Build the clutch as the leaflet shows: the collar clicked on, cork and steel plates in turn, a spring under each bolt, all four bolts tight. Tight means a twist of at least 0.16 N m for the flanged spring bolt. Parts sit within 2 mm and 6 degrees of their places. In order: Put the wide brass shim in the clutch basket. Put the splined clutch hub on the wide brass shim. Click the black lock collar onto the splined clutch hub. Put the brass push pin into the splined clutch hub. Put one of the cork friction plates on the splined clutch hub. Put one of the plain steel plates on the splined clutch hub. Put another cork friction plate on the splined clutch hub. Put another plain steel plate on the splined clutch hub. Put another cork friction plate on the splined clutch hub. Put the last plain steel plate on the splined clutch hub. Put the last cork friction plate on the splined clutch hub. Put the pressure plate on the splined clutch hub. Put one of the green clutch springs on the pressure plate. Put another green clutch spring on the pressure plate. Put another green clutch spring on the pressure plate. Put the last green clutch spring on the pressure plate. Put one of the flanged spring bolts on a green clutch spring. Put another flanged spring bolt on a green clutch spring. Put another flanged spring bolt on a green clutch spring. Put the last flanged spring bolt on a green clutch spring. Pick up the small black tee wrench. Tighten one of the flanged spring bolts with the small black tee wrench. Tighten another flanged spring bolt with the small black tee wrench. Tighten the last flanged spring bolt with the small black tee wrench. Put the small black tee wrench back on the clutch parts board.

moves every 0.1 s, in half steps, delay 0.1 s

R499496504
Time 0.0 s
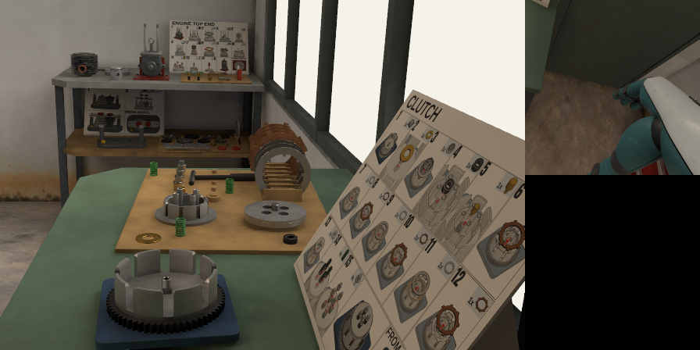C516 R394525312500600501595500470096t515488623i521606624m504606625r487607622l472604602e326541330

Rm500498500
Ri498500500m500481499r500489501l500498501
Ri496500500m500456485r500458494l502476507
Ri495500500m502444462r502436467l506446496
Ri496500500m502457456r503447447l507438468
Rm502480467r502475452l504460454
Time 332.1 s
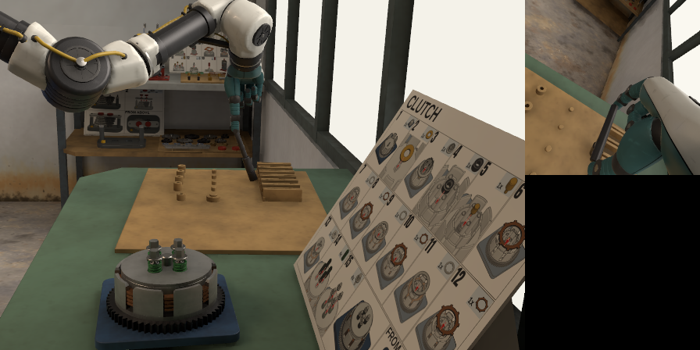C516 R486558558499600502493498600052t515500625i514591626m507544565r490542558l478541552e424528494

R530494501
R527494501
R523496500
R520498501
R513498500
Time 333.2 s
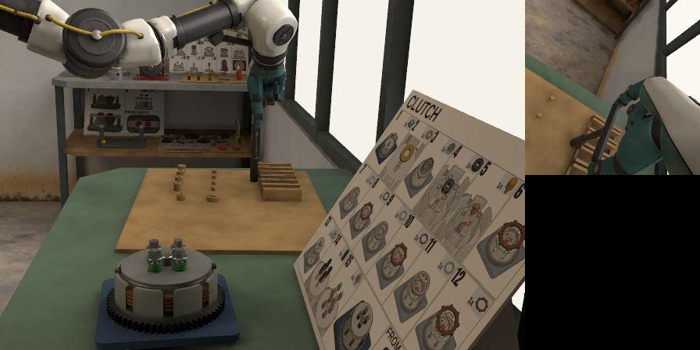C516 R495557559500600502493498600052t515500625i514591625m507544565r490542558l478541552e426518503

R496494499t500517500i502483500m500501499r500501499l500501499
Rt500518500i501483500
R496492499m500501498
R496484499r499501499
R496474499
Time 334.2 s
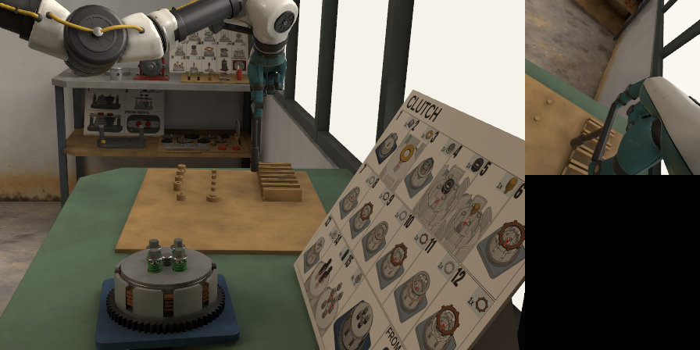C516 R494552559500600502493498600052t515501624i516590625m507545563r489543556l478542551e427517503

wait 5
R496490499
R496478499501500498500e500480500
R496462499e499462502
R494448498e498444503
R494442498e498438506
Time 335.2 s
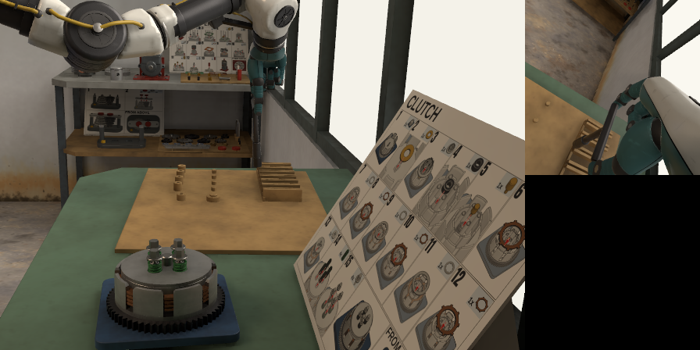C516 R495547559500600502493498600052t515501624i516590625m507545563r489543556l478542551e427512503

R496444499e499436507
R496448499t502517500i500483500e499440507
R496454499e499442504
R496452499e499442504
R496452499e499442504
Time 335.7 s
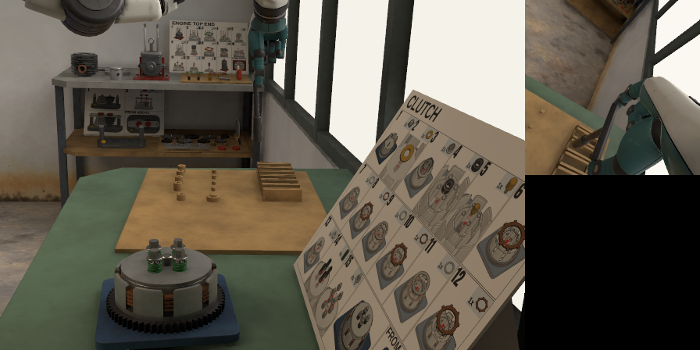C516 R494534559500600502493498600052t516501624i515590625m507545563r489543556l478542551e426497504

R496452499e499444504
R494456498e499446504
R494458498e500446503
R494464498e499448504
R494476498e500466503
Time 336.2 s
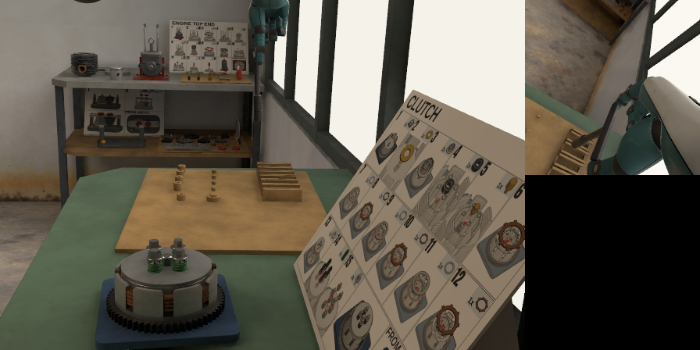C516 R495523559500600502493498600052t516501624i515590625m507545563r489543556l478542551e426484504

hold
hold
R496494499500500500500
Rt499517500
hold
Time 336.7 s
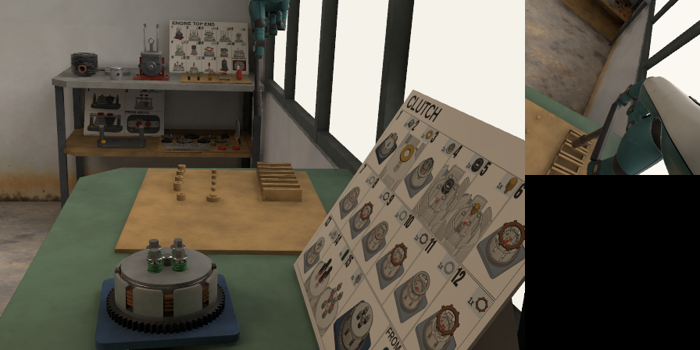C516 R495522559500600502493498600052t516501624i515590625m507545563r489543556l478542551e426483504

hold
B500499495
B500497486
B500495475
B499494465
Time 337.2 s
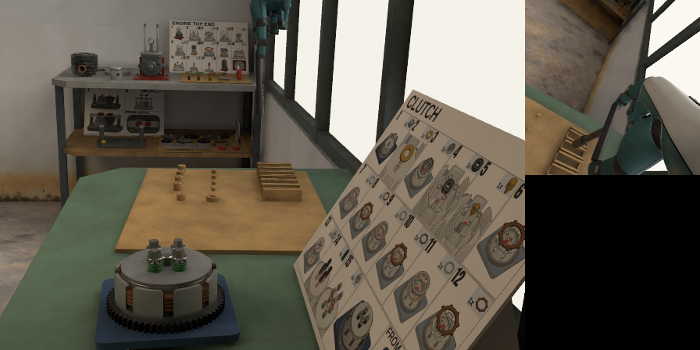C516 R496522553500600502496498600052t515501624i515590625m507545563r489543556l478542551e427483499

B499492455
B499490445
B499488437
B498487431
B498486425
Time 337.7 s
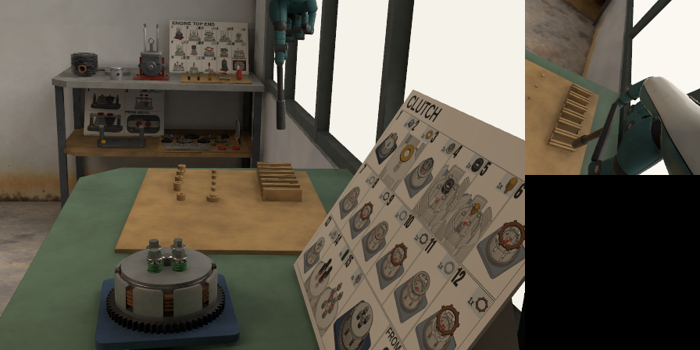C516 R507522513500600502515498599052t515501624i515590625m507545563r489543556l478542551e428483472

B498486421
B498486420
B498485419
B498485420
B498486422
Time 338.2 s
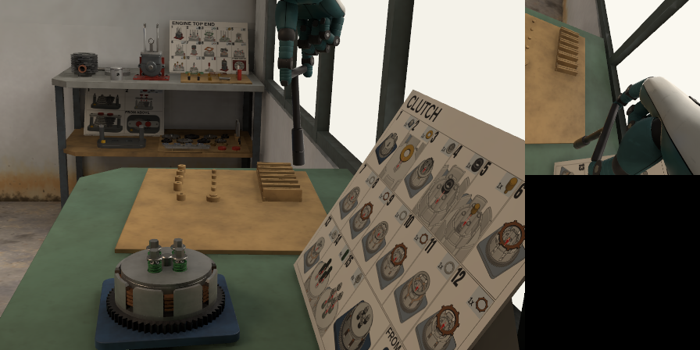C516 R507522451501600502543498590052t515501624i515590625m507545563r489543556l478542551e419483434

B498487427
B499488432
B499489438
B499490446
B499491455
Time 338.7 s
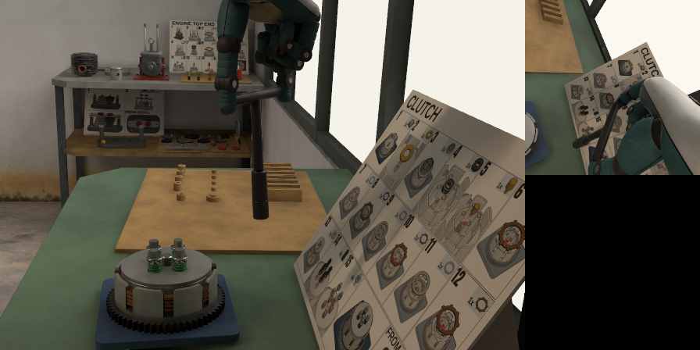C516 R493522398501600502565498576052t515501624i515590625m507545563r489543556l478542551e405483406

B499493465
B500496476
R496494505 B500498488
hold
hold
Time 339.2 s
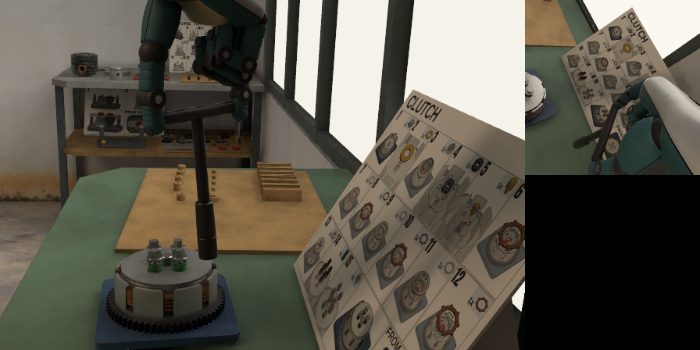C516 R485522380502600502572498570052t515501624i515590625m507545563r489543556l478542551e399483398

hold
hold
hold
R496500525496502505500
R496506550494502508500
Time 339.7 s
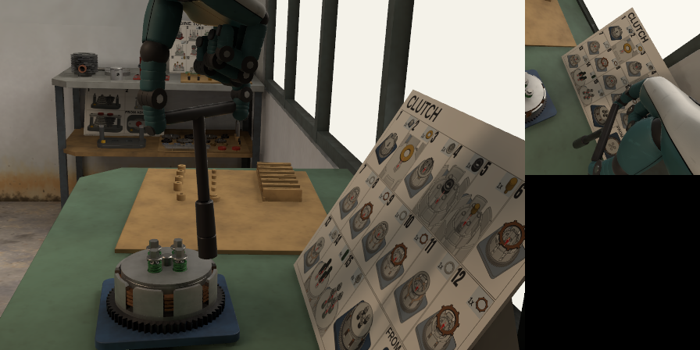C516 R485522380501600501572498570052t515501624i515590625m507545563r489543556l478542551e399484398

R492510581493506512500
R488510592492510514500
R482510606489512514500
R477508609490512513500
R471508610490514513500
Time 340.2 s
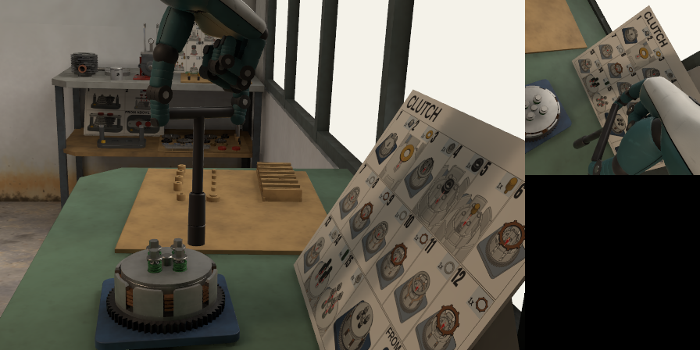C516 R482526402490599494576512564052t515501624i515590625m507545563r489543556l478542551e397498410

R471510604488514511500
R471512594490514510500
R472514580493512509500
R480516553494510508500
R489518530496506505500
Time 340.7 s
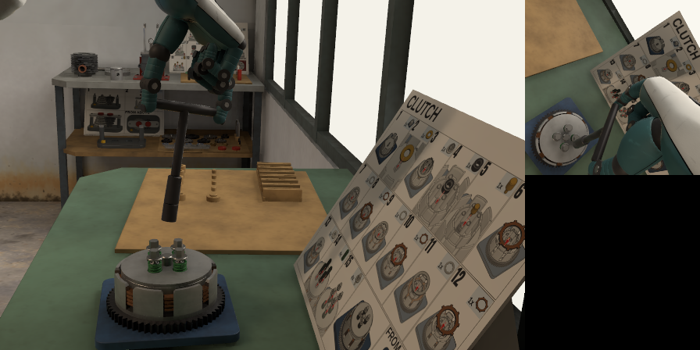C516 R475530425480597488582523553052t515501624i515590625m507545563r489543556l478542551e395508427

R493516512
R496512505
R497506500
R498504503
R498502503
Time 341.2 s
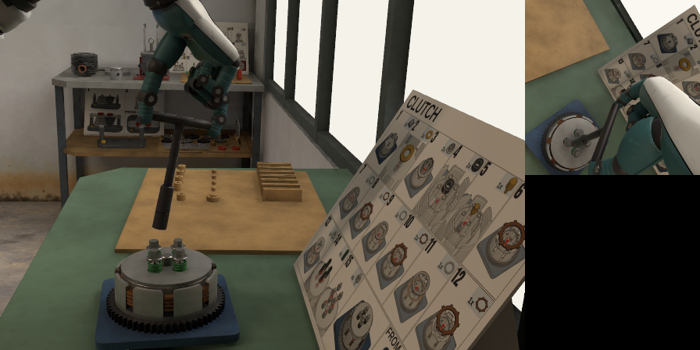C516 R475534427478597487582525551052t515501624i515590625m507545563r489543556l478542551e393510428

R498500503
hold
hold
hold
hold
